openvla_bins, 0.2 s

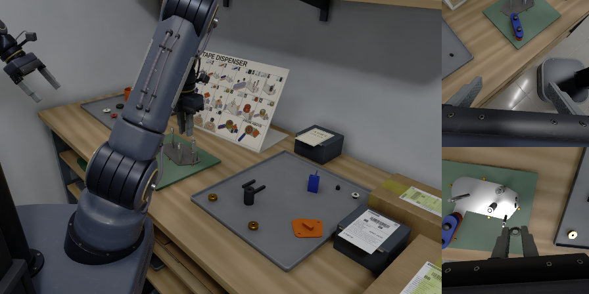R -106 -49 1084, 0 88 47, 80 28 -53, 18. L -549 -176 1130, 57 74 35, -7 47 -88, 110. Base. Camera 607, 0 -88 -47

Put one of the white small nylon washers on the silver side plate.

115 130 134 128 128 128 20 128 128 128 128 128 128 255 128 128 128
